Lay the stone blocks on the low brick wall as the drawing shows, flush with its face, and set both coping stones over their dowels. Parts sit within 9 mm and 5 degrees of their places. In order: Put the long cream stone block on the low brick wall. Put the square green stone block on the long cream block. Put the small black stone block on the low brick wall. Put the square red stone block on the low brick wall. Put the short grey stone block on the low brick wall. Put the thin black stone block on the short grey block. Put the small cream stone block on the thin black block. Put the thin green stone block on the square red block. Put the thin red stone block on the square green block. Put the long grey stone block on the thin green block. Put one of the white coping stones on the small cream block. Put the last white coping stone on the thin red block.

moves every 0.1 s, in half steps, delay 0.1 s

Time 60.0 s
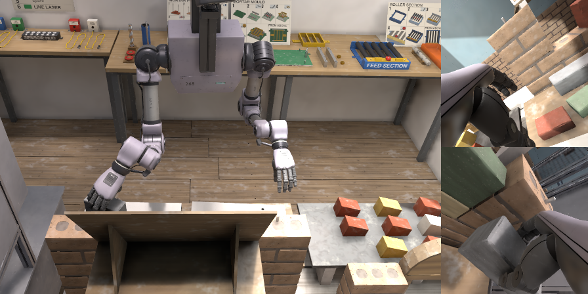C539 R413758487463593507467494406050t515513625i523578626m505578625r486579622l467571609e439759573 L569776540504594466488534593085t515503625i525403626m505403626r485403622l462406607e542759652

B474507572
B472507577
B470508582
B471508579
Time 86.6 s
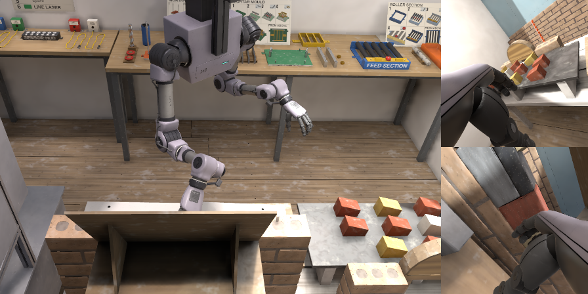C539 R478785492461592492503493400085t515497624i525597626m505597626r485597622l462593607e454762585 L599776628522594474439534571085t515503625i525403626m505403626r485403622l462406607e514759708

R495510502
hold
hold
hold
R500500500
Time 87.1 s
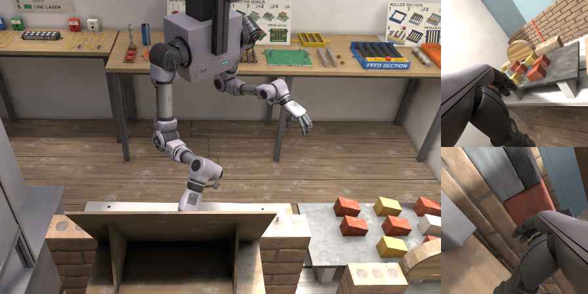C539 R477787492461592492503493400085t515497624i525597626m505597626r485597622l462593607e451762587 L599776628522594474439534571085t515503625i525403626m505403626r485403622l462406607e514759707

R499500502
hold
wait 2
B500501501
B500510511
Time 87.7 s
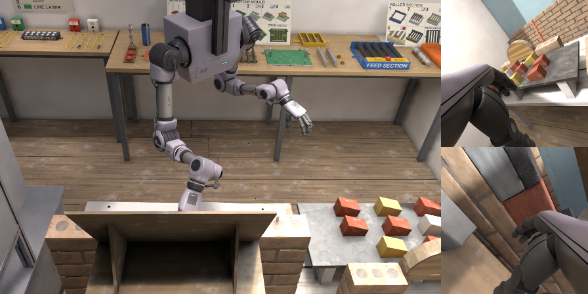C539 R477787493461592492504493400085t515497624i525597626m505597626r485597622l462593607e451762587 L599776628522594474439534571085t515503625i525403626m505403626r485403622l462406607e514759707

B500525528
B499540546
B498549556
R506504506 B497548555
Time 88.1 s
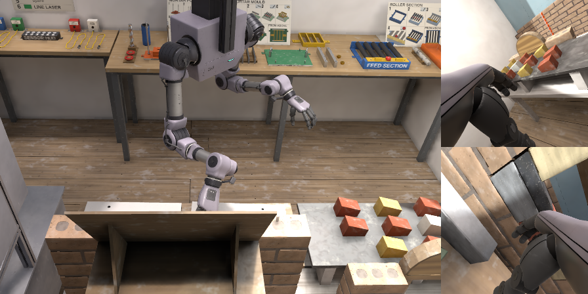C539 R500787499462592489512493401085t515497624i525597626m505597626r485597622l462593607e462762590 L609776645524594476432534565085t515503625i525403626m505403626r485403622l462406607e516759715

B498538544
B499522526
hold
hold
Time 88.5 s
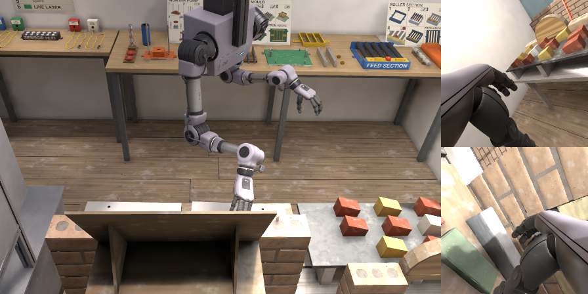C539 R527788513464592485523493403085t515497624i525597626m505597626r485597622l462593607e483762599 L620776669527594479426534558085t515503625i525403626m505403626r485403622l462406607e520759730

hold
hold
hold
hold
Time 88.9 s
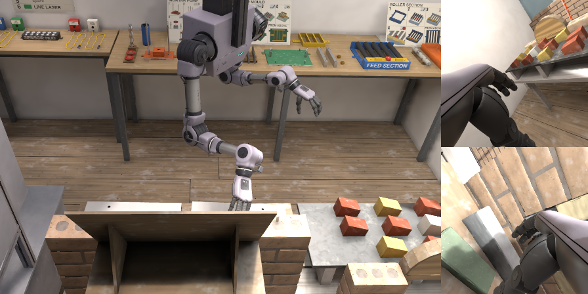C539 R525788511464592485523493403085t515497624i525597626m505597626r485597622l462593607e482762599 L619776668527594479426534558085t515503625i525403626m505403626r485403622l462406607e520759729

hold
R500522500
R504548501
R503574503
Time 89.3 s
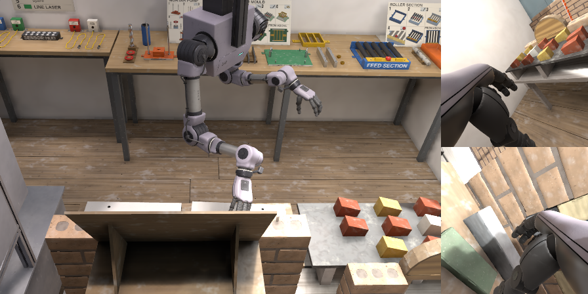C539 R526790511464592485523493403085t515497624i525597626m505597626r485597622l462593607e482762599 L619776668527594479426534558085t515503625i525403626m505403626r485403622l462406607e520759729

R504584501497500501500
R501576503
R501556503
R502530501
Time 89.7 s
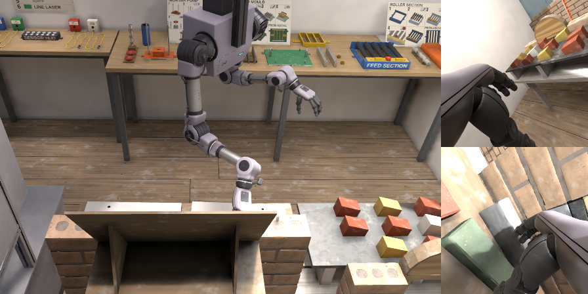C539 R526805512463591484523492403085t515497624i525597626m505597626r485597622l462593607e483763602 L619776668527594479426534558085t515503625i525403626m505403626r485403622l462406607e520759729

R500512500
hold
hold
hold
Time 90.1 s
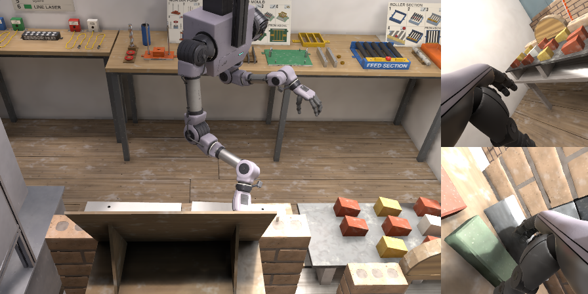C539 R526808512463592484523492403085t515497624i525597626m505597626r485597622l462593607e483763602 L619776668527594479426534558085t515503625i525403626m505403626r485403622l462406607e520759729

hold
hold
R499500497
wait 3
R502518501t500501500i500499500m500499500r500499500l500498501
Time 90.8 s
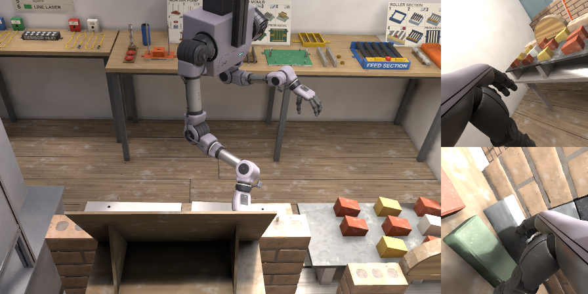C539 R526808511463592484523492403085t515497624i525597626m505597626r485597622l462593607e483763602 L619776668527594479426534558085t515503625i525403626m505403626r485403622l462406607e520759729

R502536501501502498500t500505500i500495500m500495500r500495500l501495502
R501546503t500508500i499492500m500492500r501492500l502492502
R502542501t500510500i499490500m500490500r501490500l502490501
R502534501t500511500i499490500m500489500r501489500l502490500
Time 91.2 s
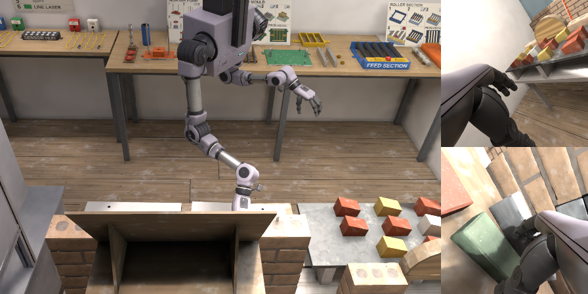C539 R526814511464592484522492403076t515501625i525592626m505592626r485592622l463588609e484763602 L619776668527594479426534558085t515503625i525403626m505403626r485403622l462406607e520759729

R500520500t500511500i499489500m500489500r501489500l502490500
R500508500t500510500i499489500m500489500r501489500l501496500
R500504500t500510500i500501500m500501500r500501500l501496500
Rt500507499i500498499m500499499r500499500l500501500
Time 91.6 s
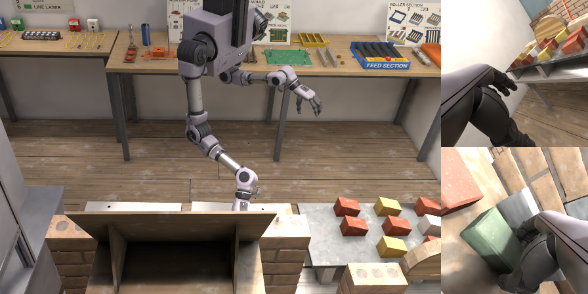C539 R527818511464592484522492403053t515513625i524581626m505581626r486581622l466576610e484763602 L619776668527594479426534558085t515503625i525403626m505403626r485403622l462406607e520759729

Rt501522496i499491498m500496498r500497499
Rt503532492i499481497m500489497
R499498502r500494499
R499480502t504534491i498479497m500486498l500499500
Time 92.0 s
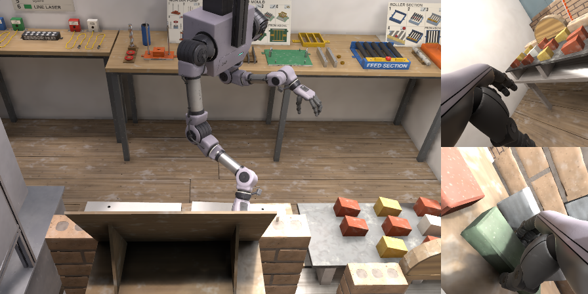C539 R527819511464592484522492403051t515515624i524581625m505582625r486582622l466577610e485763602 L619776668527594479426534558085t515503625i525403626m505403626r485403622l462406607e520759729

R500456500l501497500
R499420496
R499392491t502535490r500495500
R493380489
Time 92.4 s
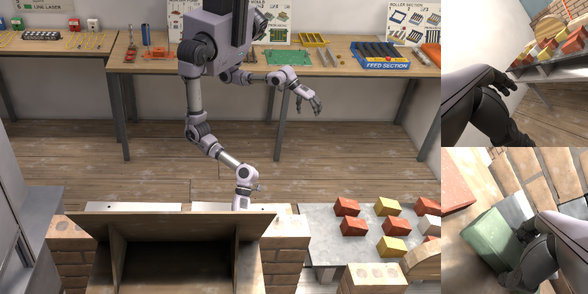C539 R526809512464592484522492403050t516515625i523580626m505580626r486580621l466574610e482763602 L619776668527594479426534558085t515503625i525403626m505403626r485403622l462406607e520759729

R489378490500502500500
R484378486
R479382482
R471382475499502502500
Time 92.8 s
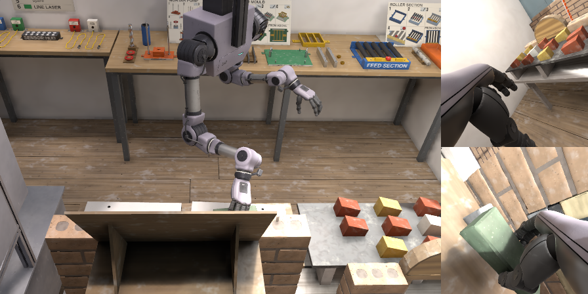C539 R524788510464592485521492403050t516515625i523580626m505580626r486580622l466574610e480762598 L619776668527594479426534558085t515503625i525403626m505403626r485403622l462406607e520759729

R462386469499504502500
R452392463500504500500
R445400459500506500500
R437406452500506500500
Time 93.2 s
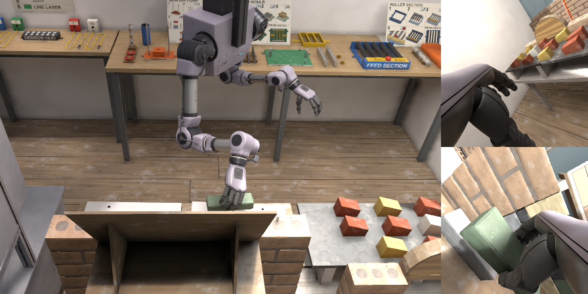C539 R517767505464592485520492402050t516515625i523580626m505580626r486580622l466574610e474757585 L619776668527594479426534558085t515503625i525403626m505403626r485403622l462406607e520759729

R434412448500506500500
R430412445499506502500
R431416443499508502500
R434422440500508500500t501536490r500495499
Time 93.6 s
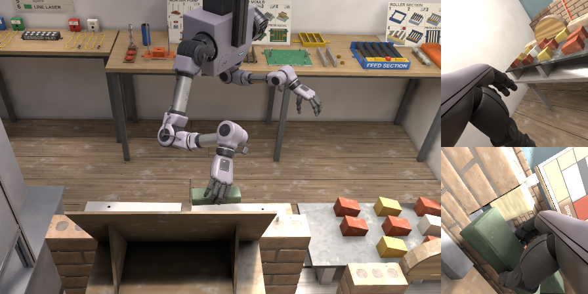C539 R503749495463592487516492402050t516515625i523580626m505580626r486580622l466574610e457743567 L619776668527594479426534558085t515503625i525403626m505403626r485403622l462406607e520759730

R439426433500508500500
R444438420500508500500
R453454406498506499500
R469486408498504499500
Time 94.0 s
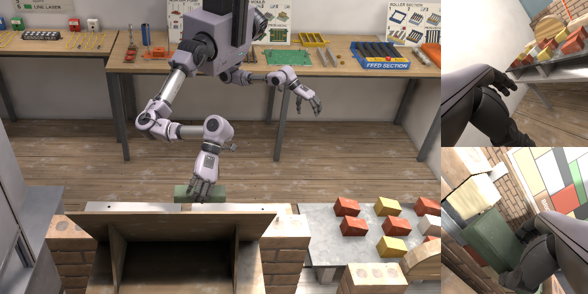C539 R490735482462592489510493401050t516515625i523580626m505580626r486580622l466574610e441719555 L619776668527594479426534558085t515503625i525403626m505403626r485403622l462406607e520759730

R484518415498504499500
R505556434
R516578449
R522576468
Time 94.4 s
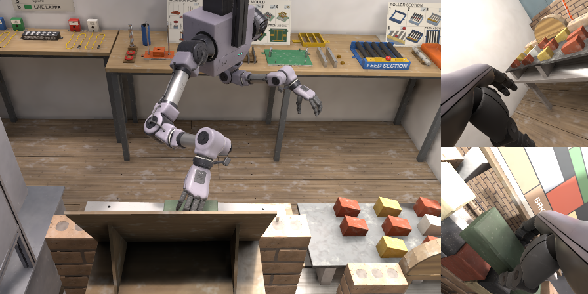C539 R485738465463592491507493400050t515515625i523580626m505580626r486580622l466574610e453724552 L619776668527594479426534558085t515503625i525403626m505403626r485403622l462406607e520759729

R519558481
R512530491497500501500
hold
R503496499499500502500
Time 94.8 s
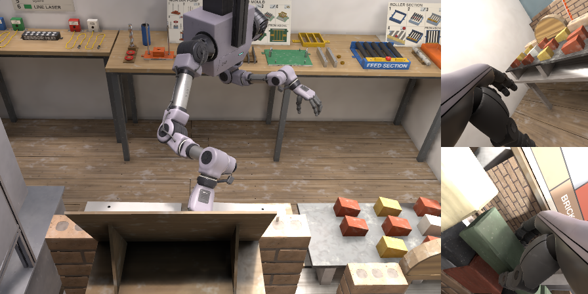C539 R489751460462592490507492401050t515515625i523580626m505580626r486580622l466574610e462731555 L619776668527594479426534558085t515503625i525403626m505403626r485403622l462406607e520759729

hold
hold
R505496498499498497500
R509498499498496495500
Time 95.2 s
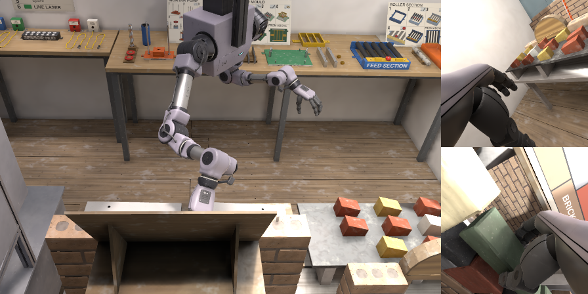C539 R489751460462592490507492401050t515515625i523580626m505580626r486580622l466574610e463731555 L619776668527594479426534558085t515503625i525403626m505403626r485403622l462406607e520759729

R509502499498496495500
R507506498
R504508499499498497500
R503508499
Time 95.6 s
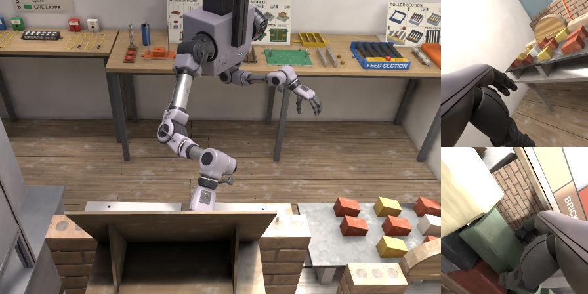C539 R490753460464593489509491401050t515515625i523580626m505580626r486580622l466574610e462732555 L619776668527594479426534558085t515503625i525403626m505403626r485403622l462406607e520759729

R501510498500500500500
R501514498
R501524498
R501532498
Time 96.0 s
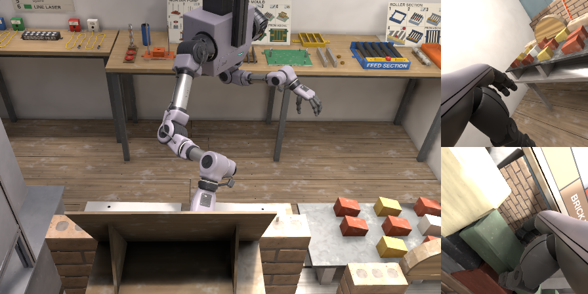C539 R491756460465593488509491401050t515515625i523580626m505580626r486580622l466574610e462733556 L619776668527594479426534558085t515503625i525403626m505403626r485403622l462406607e520759729

R500532500
R500522500
R501508498
hold
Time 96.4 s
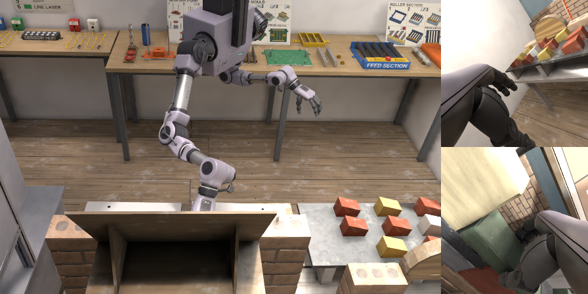C539 R491763460465593488509491401050t515515625i523580626m505580626r486580622l466574610e463735558 L619776668527594479426534558085t515503625i525403626m505403626r485403622l462406607e520759729

hold
hold
R499500497t501519497i499490499m500494499r500498500
Rt500499500i500499500m500499500r500499500
R500498500i500501500m500501500r500501500l500501500
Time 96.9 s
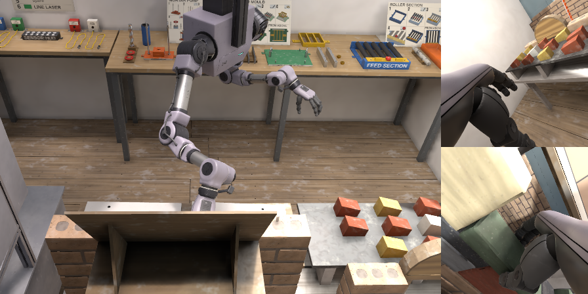C539 R491763460465593488509491401050t515514625i523580626m505580626r486580622l466574610e463735558 L619776668527594479426534558085t515503625i525403626m505403626r485403622l462406607e520759729

R500492500i500501500
R499474502t500501500i500501500m500501500r500502500l500502500
R500452506t500500499i500501500m500501500l500502500
R503434520t500496500i500505500m500505500r500505500l499506500
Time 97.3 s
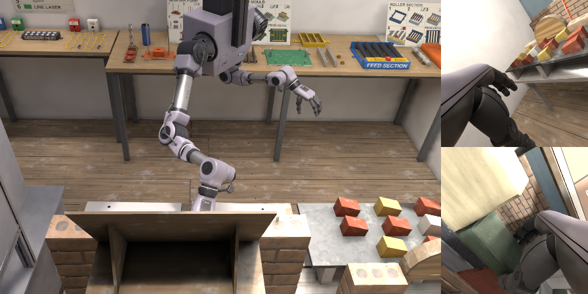C539 R491761460465593488509491401055t515512625i524582626m505582626r486581622l466575610e462735558 L619776668527594479426534558085t515503625i525403626m505403626r485403622l462406607e520759729

R505432540t500492500i501508500m500508500r499508500l498507500
R512450562t500491500i501510500m500510500r499510500l498512499
R518478579502502501500t500491500i501510500m500510500r499511500l498512498
R532512588t500491500i501510500m500510500r499511500l498511497
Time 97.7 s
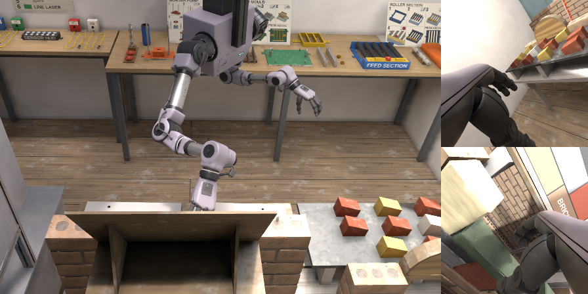C539 R492748467465593487509490401069t515506624i524589626m505589626r485589622l464584610e456731557 L619776668527594479426534558085t515503625i525403626m505403626r485403622l462406607e520759729

R542532590i501506500m500506500r499507500
R554550585502502501500i500501500m500502499r500502500l499504499
R562560576m500499499r500498500
R571564564502502501500i500498500
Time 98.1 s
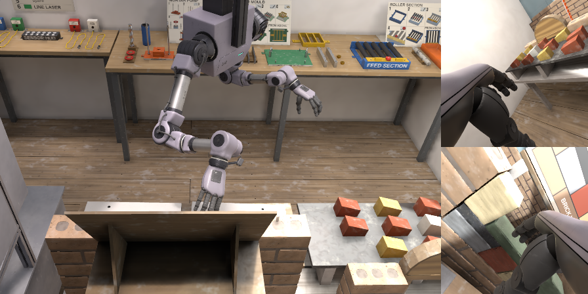C539 R500753484464593488508490401086t515497624i525598626m505598626r485599622l462594607e458740564 L619776668527594479426534558085t515503625i525403626m505403626r485403622l462406607e520759729

R573566556502502501500r500498500
R573566550502502501500
R575566546
R578568543
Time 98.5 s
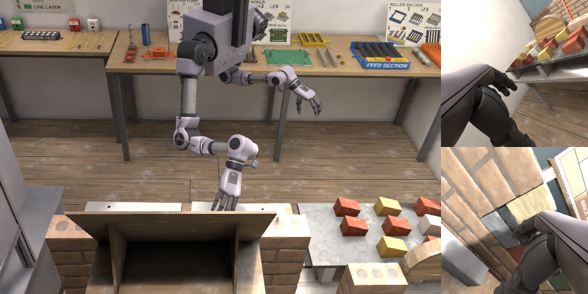C539 R514766496464593489507491401085t515497624i525596626m505597625r485597622l462595607e476754579 L619776668527594479426534558085t515503625i525403626m505403626r485403622l462406607e519759729

R579566539502500501500
R580566537502502501500
R582566538
R580566537
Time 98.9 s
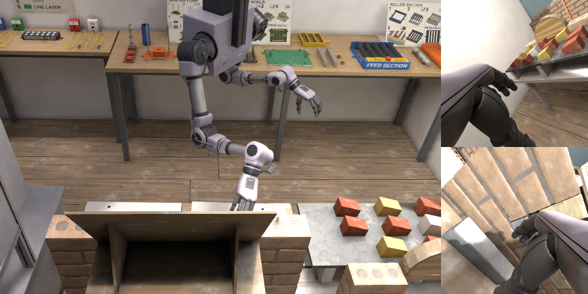C539 R531779505463593491506492400085t515497624i525596626m505597625r485597622l462595607e493758591 L619776668527594479426534558085t515503625i525403626m505403626r485403622l462406607e519759729

R581566535
R581566534
R582566532500500500500
R576564530
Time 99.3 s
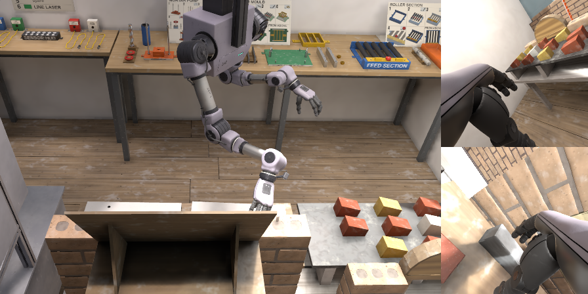C539 R548793512463592491505492400085t515497624i525596626m505597625r485597622l462595607e507757598 L619776668527594479426534558085t515503625i525403626m505403626r485403622l462406607e519759729

R573562526
R562552518
R543538509
R520522503
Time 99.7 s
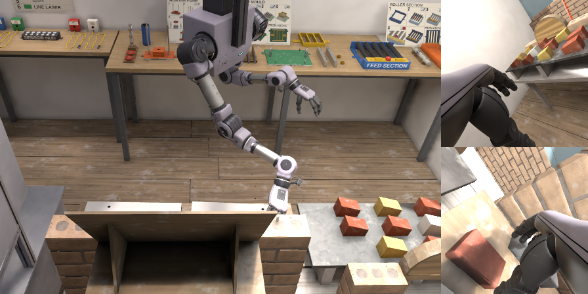C539 R563805517462592491505492400085t515497624i525596626m505597625r485597622l462595607e519752599 L619776668527594479426534558085t515503625i525403626m505403626r485403622l462406607e519759729

R506508502
hold
R500500500
hold
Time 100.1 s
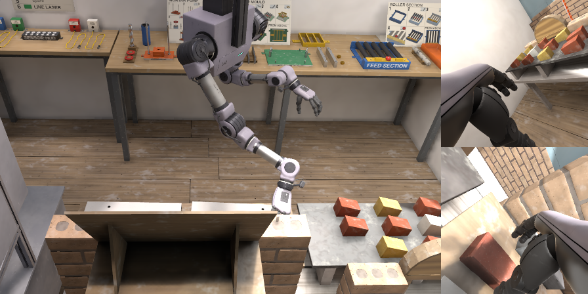C539 R565808517463592491505492400085t515497624i525596626m505597625r485597622l462595607e521750599 L619776668527594479426534558085t515503625i525403626m505403626r485403622l462406607e520759729

R500502500t500501500m500498500r500499500l500501500
R500516500500502500500t500505500i500496500m500494500r500495500l500498501
R500534500t500508500i499493500m500491500r501492500l501495502
R500544500500502500500t500510500i499490500m500489501r501490500l502492503
R500542500t500511500i499490500m500489501r501489500l502491502
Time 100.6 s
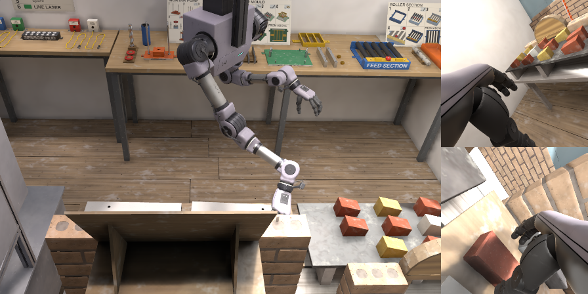C539 R565812517463592491504492400076t515501625i525593626m505591625r485592622l462593607e522749598 L619776668527594479426534558085t515503625i525403626m505403626r485403622l462406607e520759729

R500534500t500511500i499490500m500489500r501489500l502490501
R500520500t500510500i499490500m500489500r501489500l502490500
R501508498t500497500i499490500m500494500r500495500l502491500
Ri500496500m500500499r500500499l501496500
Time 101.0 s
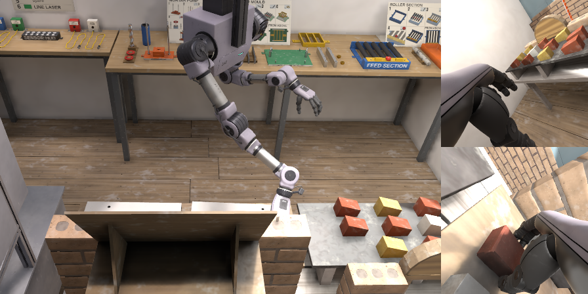C539 R565818518463592491504492400054t514511625i523580626m505579626r486579622l465581610e524747595 L619776668527594479426534558085t515503625i525403626m505403626r485403622l462406607e520759729

Rt501507500i500497499m500498499r500499500l501496500
Rt502524497i499493498m500496498r500497500l501496500
Rt503536493i499485497m500491498r500496500
R499498502t503537491i499483496m500489497r500495499
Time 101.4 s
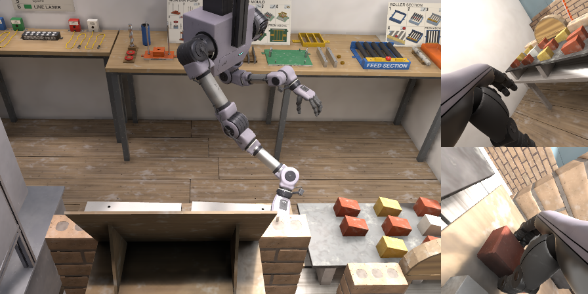C539 R565819517463592491504492400052t514510625i523577625m505578625r486578622l466574610e524747595 L619776668527594479426534558085t515503625i525403626m505403626r485403622l462406607e520759729

R500482500500498500500t503537491i498480496m500487497r500494499l500499500
R497460501500496500500l500498500
R495428502498486499500
R489404507498476499500
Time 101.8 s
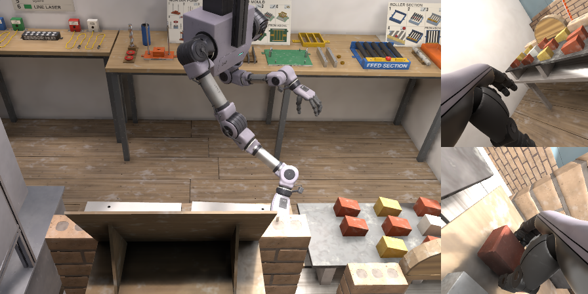C539 R565816518463592491505492400050t515512625i523577625m505577625r486578622l467572610e522749597 L619776668527594479426534558085t515503625i525403626m505403626r485403622l462406607e520759729

R481392510500468500500
R478388513499466502500
R479388512499464502500
R481388510500464500500
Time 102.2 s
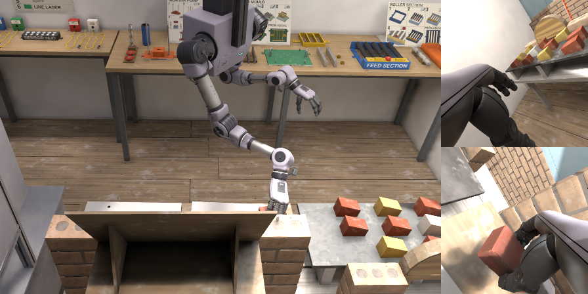C539 R562795520466592483526492404050t515512625i523577625m505577625r486578622l467571610e512757606 L619776668527594479426534558085t515503625i525403626m505403626r485403622l462406607e520759729

R480386508500464500500
R480388508500466500500
R483386507500466500500
R487386508500466500500
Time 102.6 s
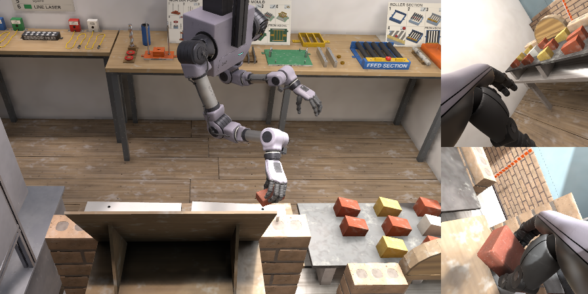C539 R558773522471592475549492413050t515512625i523577625m505577625r486578622l467571610e508759609 L619776668527594479426534558085t515503625i525403626m505403626r485403622l462406607e520759729

R487390508500472500500
R487394508500478500500
R490412505500486500500t502536491i499481496
R494434504500492500500
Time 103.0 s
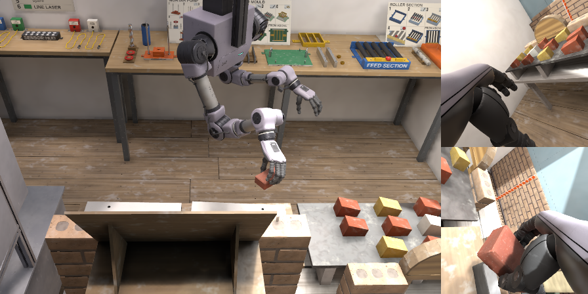C539 R554751524477592469566492426050t515512625i523576625m505577625r486578622l467571610e509757604 L619776668527594479426534558085t515503625i525403626m505403626r485403622l462406607e520759729

R497462501
hold
hold
hold
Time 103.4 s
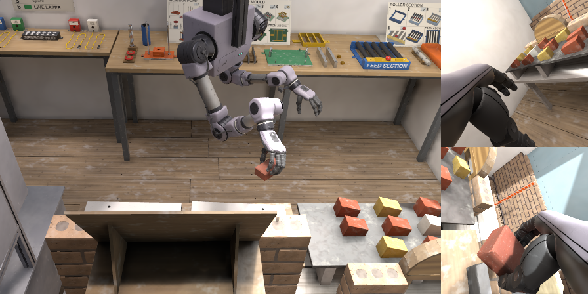C539 R554743525478592468569492428050t515512625i523577625m505577625r486578622l467571610e512755601 L619776668527594479426534558085t515503625i525403626m505403626r485403622l462406607e520759729

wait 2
B501499497
B503497489
B506494476
B509490463
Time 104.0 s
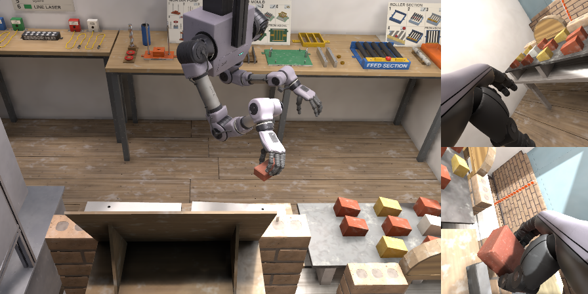C539 R551743523478592469567492427050t515512625i523577625m505577625r486578622l467571610e510755599 L619776665526594479427534559085t515503625i525403626m505403626r485403622l462406607e522759727

B512487452
Rt501536491i499482496 B515484441
B517483433
B518480426
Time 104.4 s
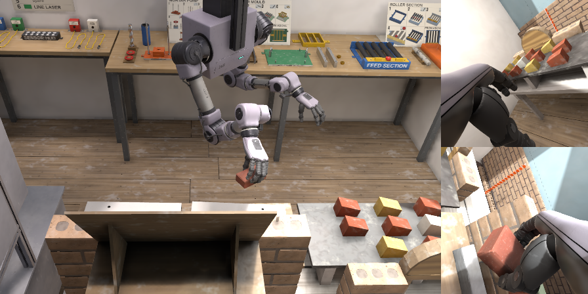C539 R533743512474592472558491419050t514512625i523577625m505577625r486578622l467571610e502755593 L618776645524594476435534568085t515503625i525403626m505403626r485403622l462406607e528759719

B519479420
B520478419
B520478418
B519479422
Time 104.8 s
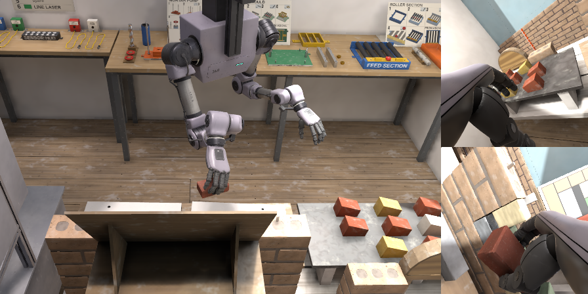C539 R497743498469592478539491408050t514512625i523576625m505577625r486578622l467571610e485755584 L609776609518594471451534581085t515503625i525403626m505403626r485403622l462406607e538759701

B518480426
B517482432
B516484438
B513487449
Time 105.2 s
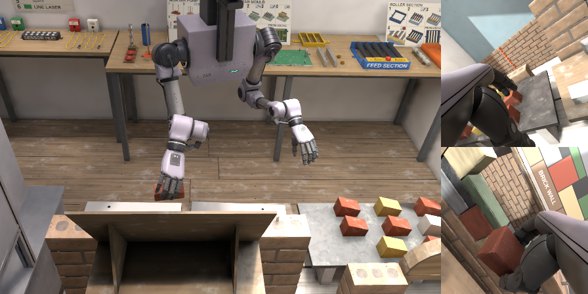C539 R461743492465593485518492402050t514512625i523576625m505577625r486578622l467571610e467755578 L594776576511594468470534589085t515503625i525403626m505403626r485403622l462406607e544759682

B510490460
B507493473
B504496485
hold
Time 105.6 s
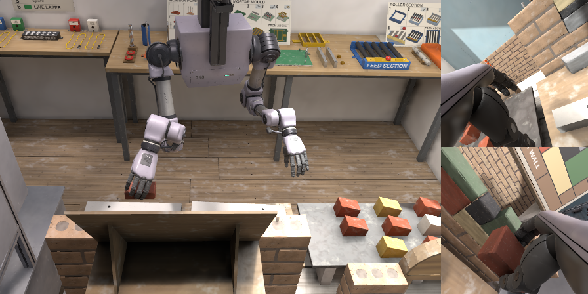C539 R439743492463592490506491401050t514512625i523576625m505577625r486578622l467571610e457755577 L582776560507594467481534592085t515503625i525403626m505403626r485403622l462406607e546759670

hold
R501498503502500501500
hold
hold
